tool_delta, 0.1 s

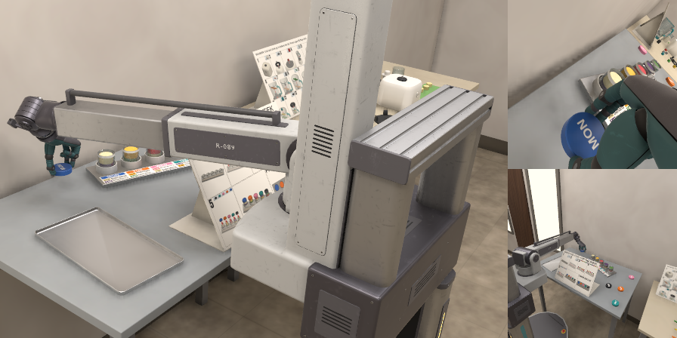R -495 827 1654, 0 100 0, 44 0 90, 51, tips 15 12 122, 25 79 123, 6 78 123, -8 29 66, -17 31 57. Base. Camera 914, 3 44 90, 100 -6 0

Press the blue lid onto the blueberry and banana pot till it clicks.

R498513465500500504485t501522496i498487499m500488497r500500497l500500501 B500500500
